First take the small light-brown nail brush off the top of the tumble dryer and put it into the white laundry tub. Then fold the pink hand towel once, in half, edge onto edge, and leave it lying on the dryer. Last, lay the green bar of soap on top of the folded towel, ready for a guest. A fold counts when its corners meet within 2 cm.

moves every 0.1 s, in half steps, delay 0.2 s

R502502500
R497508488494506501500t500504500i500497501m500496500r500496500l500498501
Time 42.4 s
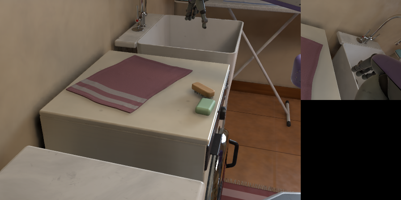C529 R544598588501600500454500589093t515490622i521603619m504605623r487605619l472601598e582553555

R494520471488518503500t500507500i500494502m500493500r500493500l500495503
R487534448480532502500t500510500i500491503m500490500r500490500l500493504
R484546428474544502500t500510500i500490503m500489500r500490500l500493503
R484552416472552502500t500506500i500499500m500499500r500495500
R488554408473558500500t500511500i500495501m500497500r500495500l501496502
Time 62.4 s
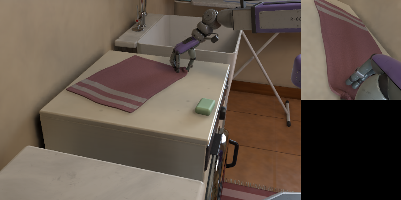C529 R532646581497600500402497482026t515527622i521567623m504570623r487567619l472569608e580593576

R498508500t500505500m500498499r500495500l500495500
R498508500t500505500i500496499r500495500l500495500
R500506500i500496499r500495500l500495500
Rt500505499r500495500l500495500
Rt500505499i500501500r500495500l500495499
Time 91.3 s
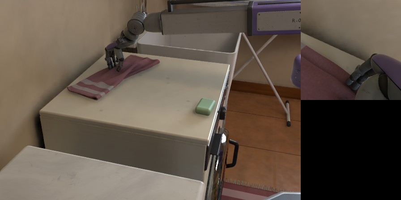C529 R462645583498600497421500562026t515527622i521568623m504568623r487567620l473568608e512592562

Rt500502500i500498500m500498500l500499500
R500500502t500503500i500497500m500496500r500496500l500497500
Rt500501501i500496500m500496500l500497500
hold
Rt500503500i500496499m500496500r500496500l500495500
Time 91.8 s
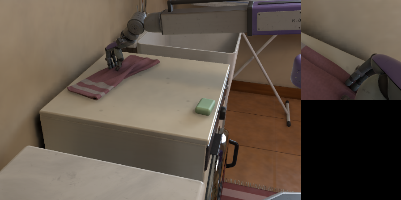C529 R462645583498600497421500562018t515532621i521566623m504565623r487563620l472566608e511592562

Rt500504500i500495499m500496500r500494500l500494500
Ri500497499m500496500r500494500l500493499
Rt500504500i500499500m500495500r500494500l500493499
Rt500505500m500495500r500494500
Rt500506500m500495500r500494500l500498500
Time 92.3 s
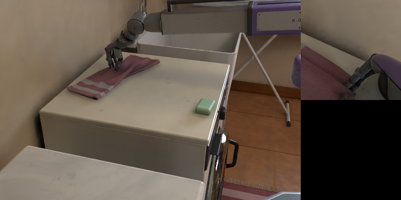C529 R462645583498600497421500562009t515535622i521560622m504559623r487557620l472558608e511592562

Rt500507499i500499500m500495500r500495500l500498500
Rt500508499i500498500m500494500l500496499
Rt500509499m500493500
Rt500504499i500496499m500494499
Ri500495499m501496498
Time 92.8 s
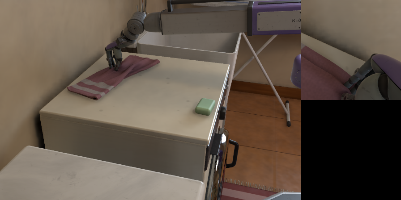C529 R462645583498600497421500562004t515537623i521560622m504553624r487549620l472552607e511592562

hold
R502500500
Ri500496499
hold
Ri500496499
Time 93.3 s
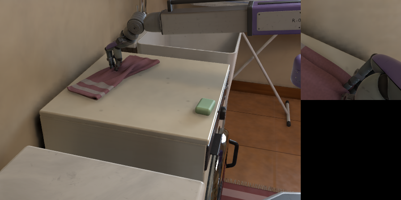C529 R462644583498600497421500562003t515536624i521556621m504552624r487548620l472550606e511592562

Ri500495499
hold
Ri500495498
Rt500505498i500495498
Rt502520492i499493497m500493496
R502500500t504533483i498486494m501489494
R498492502t506542475i498480491m501486493
R495482507
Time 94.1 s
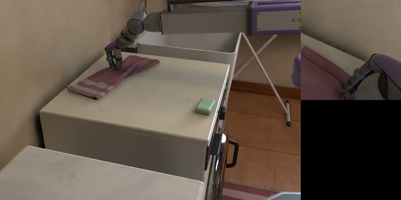C529 R462644583498600497421500562001t515537623i522553620m504551624r487548620l472550606e511592562

R491482514
R486488519
R482498520t506541475
R484506520
R492508512i499479490
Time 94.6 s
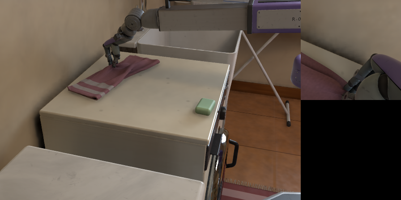C529 R459642586498600497421500562000t515538623i520553620m506552624r487548620l472550606e509590564

R499504504
Rm500485492
Rt506541474m500484492
R502500500
Rt506541474
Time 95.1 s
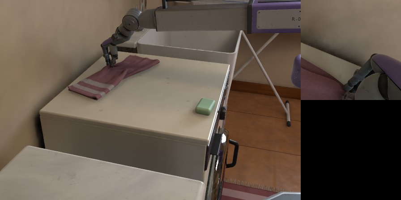C529 R458643588498600497421500562000t515538623i521553621m503551624r487548620l472550606e507591567

hold
Rt506540475i498480490m503488493
R498498502t503529485i499487495m502495496r500504500l500504501
R497498503t501514494i499495498m501500498
R497498505t499501499i499503501m501507500r500508500l500507501
R497498505t499505499i499500500m501502500r500502500l500502500
R497496505t500502499i499502501m501504500r500503500l500504501
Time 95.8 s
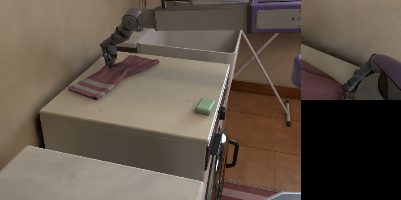C529 R457642588498600497421500562000t516538623i522553621m503551623r487552620l472553607e506590567

R495496503t500503498m501503499l501502500
R495496505t500499498i499505501m501506499r500506500l500506501
R497496505t500494498i499508502m500510499r501507500l501506500
R500490502t500489498i500512501m500511499r501507499l500507500
R502478500t500488500i501510501m499510500r501507499l501507500
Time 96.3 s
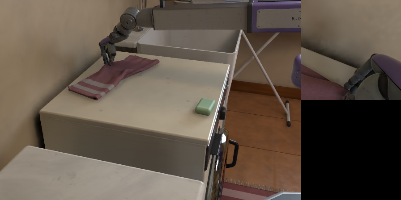C529 R455642590498600497421500562006t515538622i520559622m505559623r487558620l472560608e505590568

R502460500t500488501i501510500m499508501r500508500l500511500
R508450510500506500500t500498502i500500499m500500501r499505500l500505500
R526456535498520498500t500498501i500501500m500501501r499505500l499505500
R544468562498534498500r500504500
R558490580498542498500t500497500i500503500m500503500r500504500l500504500
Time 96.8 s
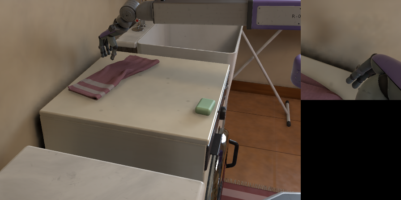C529 R456634591498600497423500564031t515525622i521570623m504570623r487569619l473572608e505584569

R563506585500546498500
R562512581500546498500
R557510574502542500500
R550508561502536500500
R542508550504530501500
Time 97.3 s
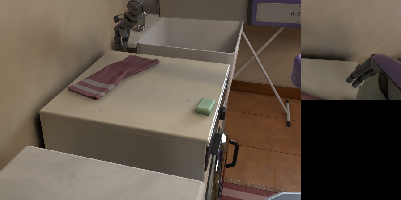C529 R470632610498600496451502587036t515522622i521573623m504573623r487573619l473575608e511581579

R533506538504524501500
R524502527502516500500
R513500514502508500500
R507500505
hold
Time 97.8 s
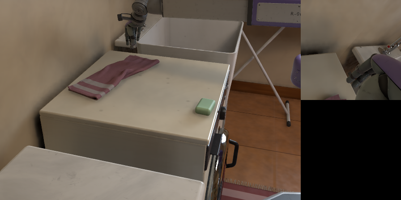C529 R478633621496600498470501595036t515522622i521573623m504573623r487573619l473576608e514583585

hold
R502520498
R501538496
R501548496
R502542498
